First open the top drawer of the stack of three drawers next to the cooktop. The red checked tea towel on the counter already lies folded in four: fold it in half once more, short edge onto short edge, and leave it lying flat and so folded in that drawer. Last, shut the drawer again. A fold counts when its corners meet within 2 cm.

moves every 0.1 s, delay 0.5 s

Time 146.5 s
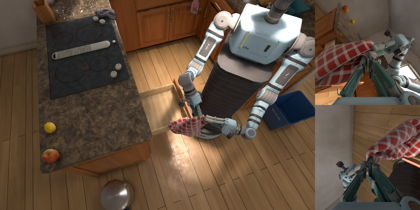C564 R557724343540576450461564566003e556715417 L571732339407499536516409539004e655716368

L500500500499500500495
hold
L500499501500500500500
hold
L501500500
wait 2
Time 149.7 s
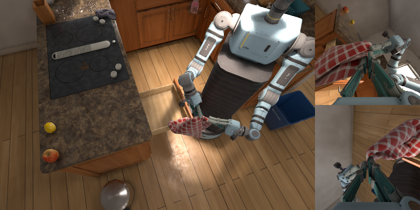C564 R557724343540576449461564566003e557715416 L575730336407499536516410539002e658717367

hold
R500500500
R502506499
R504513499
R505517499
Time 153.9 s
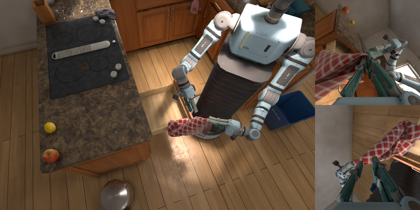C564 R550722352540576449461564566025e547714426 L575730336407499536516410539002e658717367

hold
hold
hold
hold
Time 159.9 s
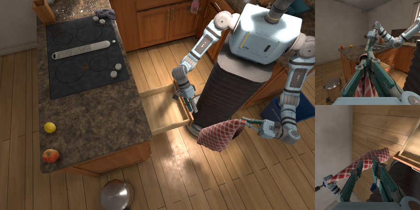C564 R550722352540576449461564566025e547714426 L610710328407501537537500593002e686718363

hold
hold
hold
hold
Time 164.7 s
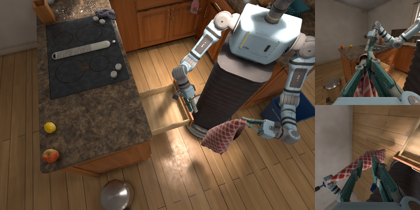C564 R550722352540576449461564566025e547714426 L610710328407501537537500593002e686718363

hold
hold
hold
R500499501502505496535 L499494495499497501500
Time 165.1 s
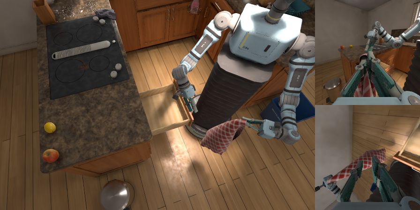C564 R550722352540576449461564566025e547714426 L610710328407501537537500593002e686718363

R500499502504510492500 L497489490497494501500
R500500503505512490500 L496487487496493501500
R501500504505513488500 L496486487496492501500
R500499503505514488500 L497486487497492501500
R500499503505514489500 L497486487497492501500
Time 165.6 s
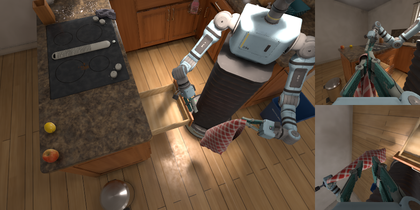C564 R550722352540576449461564566025e547714426 L610710328407501537537500593002e686718363

R500499503505514489500 L497486487496492501500
R500499503505513488500 L496487486496492501500
R500499503505513488500 L495487486496493502500
R500499503505513489500 L495486487497493502500
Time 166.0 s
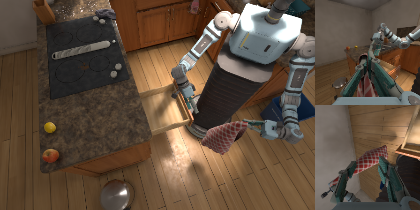C564 R550722353542574448482564575060e546714429 L609705323404501528528505596002e687718361

R500499503505513489500 L495485487497492501500
R500499504505514489500 L496485487496492501500
R501499504505514489500 L494486487496492501500
R500499503505513489500 L493487488496492501500
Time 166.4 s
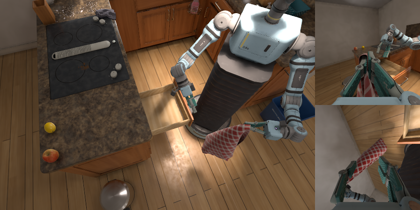C564 R549721354543571444508558581060e544715433 L607699317402502518518510598002e687717360

R500499503505513488500 L492487488496491501500
R500499503505513488500 L492488488497492500500
R500499503505513489500 L491489490497492500500
R500499503505513489500 L491489492497492500500
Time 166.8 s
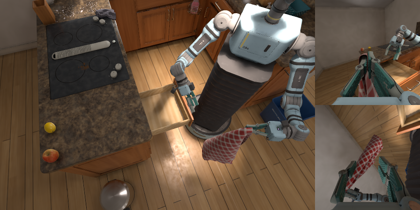C564 R549721356543568441534548581060e543715437 L605693311400501507507516598002e686715358

R500499502504513489500 L491490494497493499500
R501500502505513489500 L490490494497493499500
R501500501505513489500 L489491494498493499500
R500500501505514488500 L489491495498493499500
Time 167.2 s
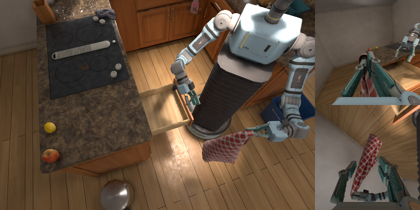C564 R549721357542566437557535575060e543716441 L602688306400501496496521598002e683715357

R500499501505514488500 L489491495497492499500
R501499501505513489500 L488491495497493500500
R501500500505513489500 L488491495498493500500
R501501500505513489500 L488491495498493499500
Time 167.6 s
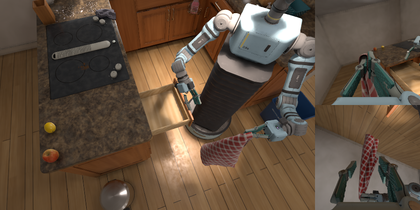C564 R549721358540564434575519563060e542716445 L598684303401501486486525596002e678715357

R501501499505513489500 L488491495498493499500
R501500499505513489500 L487491495498493499500
R502500498503513490500 L488491495497493499500
R503501496501513492500 L488491494497493499500
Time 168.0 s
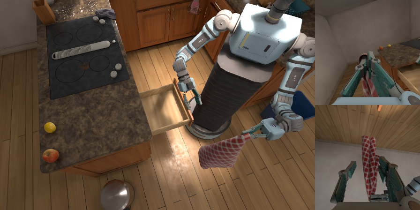C564 R550721358537562431588500547060e543717447 L593680300403502475477529593002e671715358

R505502490497510499500 L489491494498493499500
R508503483493507505500 L489491495498493499500
R509504480491505507500 L489491495497493500500
R508505480492504507500 L489492494497493500500
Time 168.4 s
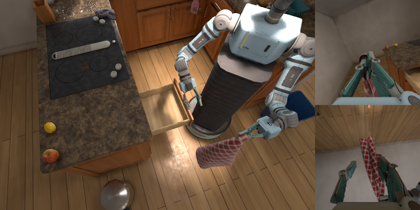C564 R550721358533562429594482528060e544718448 L587676298406502466469532589002e663713360

R508504480493504507500 L488492495498493499500
R508504480493504506500 L487491495498493499500
R508504480493504506500 L488491495498493499500
R509504480493503506500 L488491495497493499500
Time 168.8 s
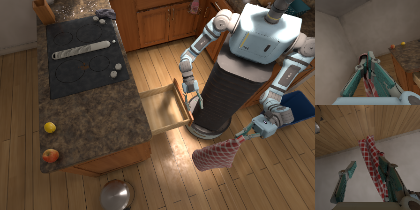C564 R552722354524558422597480514060e552722446 L582672296410502457461536585002e654711361

R509504481494503506500 L489491496497493499500
R507503483494504506500 L490493496498494499500
R504502490 L494495498499496500500
R502501497
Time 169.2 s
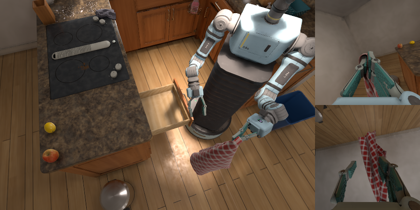C564 R555724345514551415599490510060e566727440 L577669293414501448453539579002e646708364

R501500500
hold
L500500500
hold
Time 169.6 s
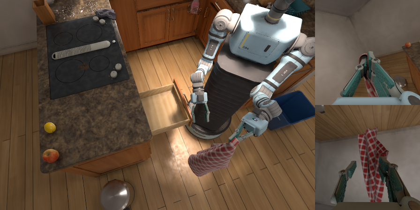C564 R558726337506544410600498506060e580729435 L572665291420501440446542573002e639705366

hold
hold
hold
hold
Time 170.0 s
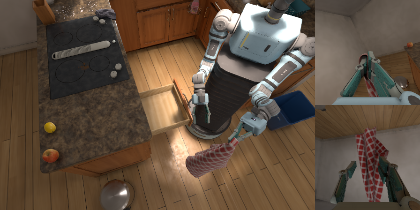C564 R559726336505543410600500505060e582729435 L572665291421500439445542572002e638704366

hold
hold
hold
hold
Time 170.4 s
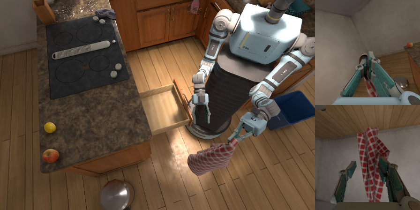C564 R559726336505543410600500505060e582729435 L572665290421500439445542572002e638704366

hold
hold
hold
hold
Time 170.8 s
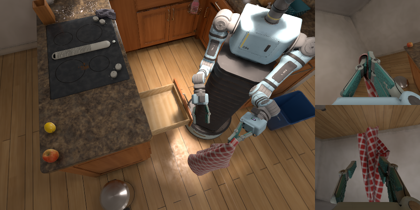C564 R559726336505543410600500505060e582729435 L572665291421500439445542572002e638704366

hold
hold
hold
hold
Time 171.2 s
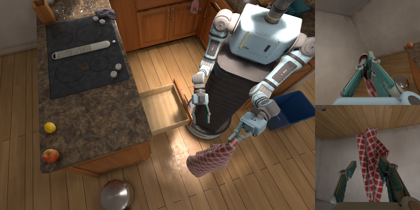C564 R559726336505543410600500505060e582729435 L572665291421500439445542572002e638704366

hold
hold
hold
hold
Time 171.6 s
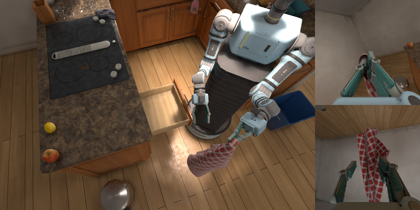C564 R559726336505543410600500505060e582729435 L572665291421500439445542572002e638704366

hold
hold
hold
hold
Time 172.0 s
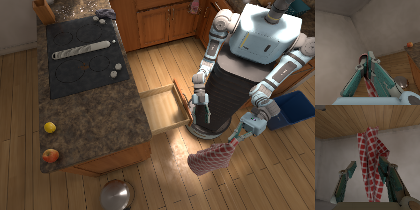C564 R559726336505543410600500505060e582729435 L572665291421500439445542572002e638704366

hold
hold
hold
hold
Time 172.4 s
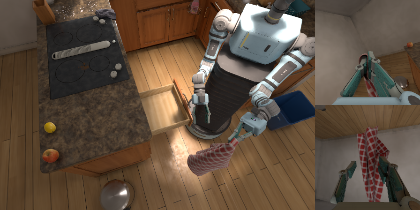C564 R559726336505543410600500505060e582729435 L572665291421500439445542572002e638704366

hold
hold
hold
hold
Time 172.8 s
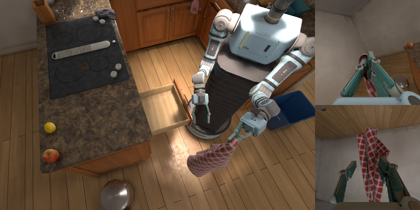C564 R559726336505543410600500505060e582729435 L572665291421500439445542572002e638704366

hold
hold
hold
hold
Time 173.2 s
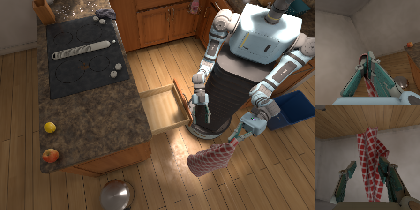C564 R559726336505543410600500505060e582729435 L572665291421500439445542572002e638704366

hold
R499495503500501494500 L507500503500504500500
R498491506501501488500 L513501506501508500500
R497488508502501484500 L516502507501511500500
R497486508502502483500 L517502507501512501500
R497485508502502482500 L517502508501512501500
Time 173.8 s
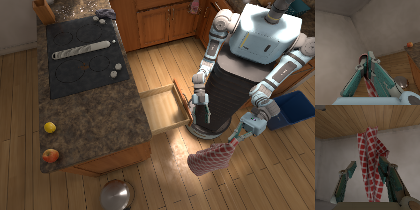C564 R559726336505543410600500505060e582729435 L572665291421500439445542572002e638704366

R497484509503502481500 L518502509501512500500
R497485509503502481500 L519502509501512500500
R497486509502502482500 L519502509501512500500
R496486509502502482500 L518502509501512501500
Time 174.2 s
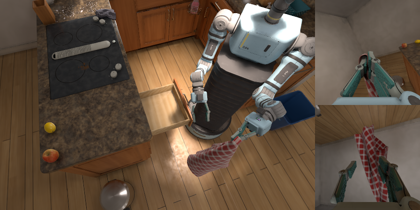C564 R558723338510543410599485503060e576729436 L576665292415501447452542577002e644706363

R497485508502501482500 L518502509501512501500
R498485507502501482500 L517502510501512501500
R498486507502502482500 L516503511501513500500
R499487507502502482500 L515503512501512500500
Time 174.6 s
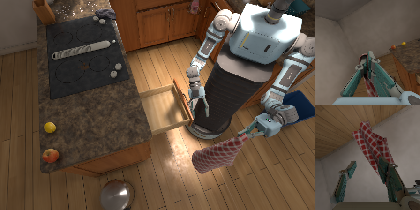C564 R557716342518543412591459499060e565727438 L584666296408501461465540585002e656708357

R499486506502502482500 L514502512501512500500
R501486505503501483500 L513502512501511500500
R502486505504501483500 L512502512501511500500
R503487505505500482500 L511503512501511500500
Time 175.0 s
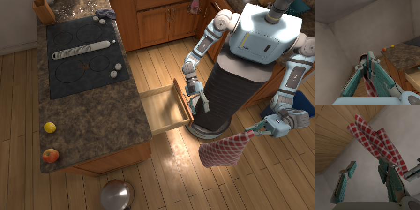C564 R556710345527540412577436494060e555723441 L591667300403500477478538590002e667709353

R503487504506500483500 L510503512501511500500
R503487503506500483500 L510502514501511500500
R503488503506500483500 L509502515501511499500
R504488503506499482500 L509503515502511499500
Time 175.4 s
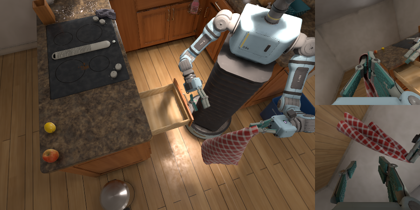C564 R556704348534536413557419489060e548720444 L597668305400501493493537593002e675708350

R505487503506499483500 L509503514501510500500
R505487502506500483500 L509503514501510500500
R506488502506500482500 L509503515501511500500
R506488502506500483500 L509502514501511500500
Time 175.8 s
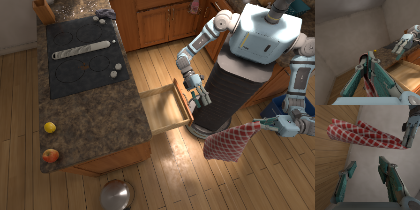C564 R557699350542533416535408481060e543716444 L602669310400500507507536593002e680707349

R506488502506500483500 L509502514501510499500
R506488502506500483500 L509503514501510499500
R506488502506500483500 L509503514501510500500
R505488502505500484500 L509502514502511500500
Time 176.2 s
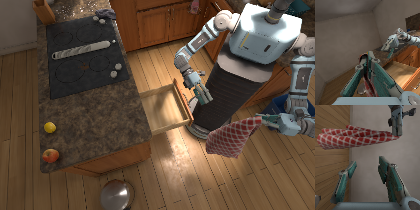C564 R559693351551529419510405472060e540714443 L605670316402501521520534592002e682706348

R504490501504499487500 L509502513501510499500
R503494501502499492500 L506502509
R501498500 L502501503500502500500
R500500500500500500500
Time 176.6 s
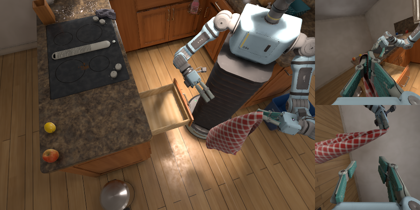C564 R561688352557523421486408463060e539713442 L609672322406501535533533589002e684705348

hold
hold
R505498498504499496485
R510497496509497491500
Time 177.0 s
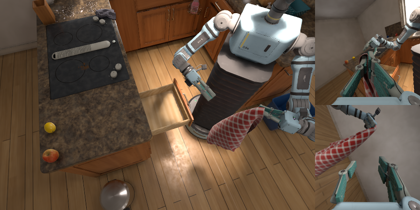C564 R563684352561517423470415457060e539712441 L612672326411501545543532584002e684705347

R513496494512496488500
R513496493513496488500
R514495493514495488500
R514495494513495487500
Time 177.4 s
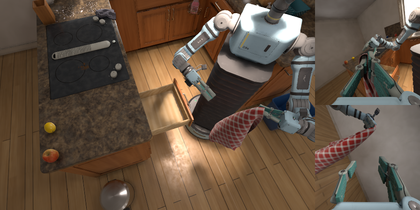C564 R563684352561517423470415457060e539712441 L612673326411501546544531584002e684705347

R514495494513495487500 L500499501
R514495494513496488500
R514495494514496488500
R513494494513496487500
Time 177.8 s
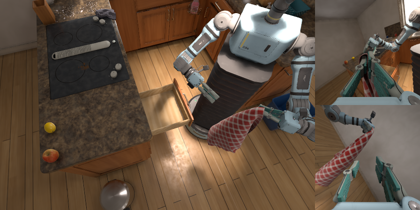C564 R568683350568519429460428443045e542713432 L612673326411501546544531584002e684705347

R513494494513495487500
R514495494513495487500
R514495494513496488500
R513495494513496488500
